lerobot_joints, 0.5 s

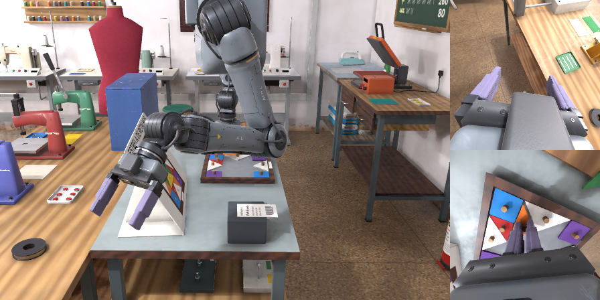R joints -19 77 -94 131 36 -48 -50, -51 -306 904, 0 0 -100, -92 -39 0, 11. L joints -24 -5 41 134 0 -64 16, 306 564 1096, 49 59 -64, 77 -64 0, 94. Torso joints 598. Base. Camera 202 1301 1489, -14 -93 -34, -99 15 0
{"right_j1.pos": -19.3, "right_j2.pos": 76.8, "right_j3.pos": -94.2, "right_j4.pos": 130.8, "right_j5.pos": 36.3, "right_j6.pos": -48.5, "right_j7.pos": -50.5, "right_grip.pos": 12, "left_j1.pos": -23.7, "left_j2.pos": -5.1, "left_j3.pos": 41.3, "left_j4.pos": 134.3, "left_j5.pos": -0.4, "left_j6.pos": -64.0, "left_j7.pos": 15.7, "left_grip.pos": 100, "t1.pos": 597.6, "forward.pos": 0.0, "left.pos": 0.0, "turn_left.pos": 0.0}

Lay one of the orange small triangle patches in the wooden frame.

{"right_j1.pos": -19.6, "right_j2.pos": 75.2, "right_j3.pos": -94.4, "right_j4.pos": 130.1, "right_j5.pos": 37.7, "right_j6.pos": -48.9, "right_j7.pos": -52.0, "right_grip.pos": 0, "left_j1.pos": -23.7, "left_j2.pos": -5.1, "left_j3.pos": 41.3, "left_j4.pos": 134.3, "left_j5.pos": -0.3, "left_j6.pos": -64.0, "left_j7.pos": 15.7, "left_grip.pos": 100, "t1.pos": 597.5, "forward.pos": 0.0, "left.pos": 0.0, "turn_left.pos": 0.0}
